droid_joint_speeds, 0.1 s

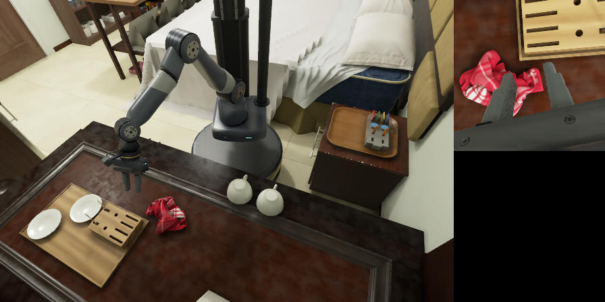R joints 37 41 72 19 42 -38, 581 -326 281, 49 -9 -87, -18 -98 0, 34. Torso joints 165. Base. Camera 1013 107 996, -65 -11 -75, -8 99 -8

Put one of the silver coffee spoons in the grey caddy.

[0.28, 0.43, -0.85, -0.16, 0.38, 0.27, 0.69, 0.000, 0.000, 0.000, 0.00]
